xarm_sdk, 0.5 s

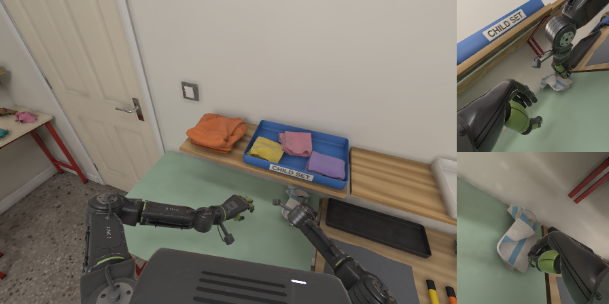R 642 -86 45, 8 -3 -100, 95 -29 8, 0, tips 16 54 122, 21 62 125, 4 46 124, -13 50 121, -28 52 109. L 519 127 143, 41 -23 -88, -76 44 -47, 30, tips 15 -24 124, 21 -69 125, 4 -69 125, -12 -70 122, -28 -72 109. Base. Camera 29 4 923, 69 28 -67, 38 -93 0
right.set_servo_cartesian([642.0, -86.4, 44.8, 175.4, 0.3, 73.0])
right.set_gripper_position(0)
right.move_thumb(16.2, 53.6, 122.0)
right.move_index(20.8, 61.8, 124.9)
right.move_middle(4.4, 46.2, 124.2)
right.move_ring(-12.8, 49.8, 121.1)
right.move_little(-27.8, 51.7, 109.4)
left.set_servo_cartesian([519.4, 126.6, 143.2, -152.0, 0.5, -119.8])
left.set_gripper_position(266)
left.move_thumb(15.0, -24.3, 124.5)
left.move_index(21.3, -69.1, 125.4)
left.move_middle(3.8, -69.4, 125.2)
left.move_ring(-12.1, -69.8, 122.0)
left.move_little(-27.9, -71.7, 109.3)
base.move(0.0, 0.0, 0.0)

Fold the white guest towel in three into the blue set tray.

right.set_servo_cartesian([646.7, -87.1, 43.4, 172.6, 0.0, 73.0])
right.move_thumb(16.2, 54.5, 118.9)
right.move_index(20.8, 56.7, 122.8)
right.move_middle(4.3, 51.7, 123.5)
right.move_ring(-12.8, 56.6, 122.1)
right.move_little(-28.8, 58.5, 110.4)
left.set_servo_cartesian([519.5, 126.6, 143.0, -152.0, 0.5, -119.8])
left.set_gripper_position(264)
left.move_thumb(15.1, -24.2, 124.5)
left.move_index(21.3, -69.2, 125.4)
left.move_middle(3.9, -69.0, 125.2)
left.move_ring(-12.1, -69.9, 122.0)
left.move_little(-27.9, -71.9, 109.3)
base.move(0.0, 0.2, 0.0)
